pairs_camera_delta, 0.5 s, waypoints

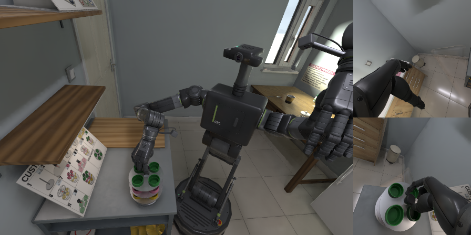R -134 225 705, -9 82 56, -34 50 -79, 3, tips 0 34 124, 31 59 125, 7 45 69, -10 41 63, -21 40 56. L 298 39 355, -9 83 56, 55 -42 72, 96, tips 15 12 123, 21 -106 124, 4 -106 125, -13 -107 122, -28 -104 102. Base. Camera 783, 9 -82 -56

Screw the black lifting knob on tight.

R: position x=+0 y=+0 z=+0 rotation rx=+0.0 ry=-0.3 rz=-0.2 grip=-3 thumb thumb_x=+13 thumb_y=+3 thumb_z=-2 index index_x=-10 index_y=-4 index_z=-2 middle middle_x=+0 middle_y=+0 middle_z=-1 ring ring_x=+0 ring_y=+0 ring_z=-1 little little_x=+0 little_y=+0 little_z=+0 | L: position x=+0 y=+0 z=+0 rotation rx=+0.2 ry=+0.0 rz=-0.2 | base forward=+1 left=+0 turn_left=+0.0
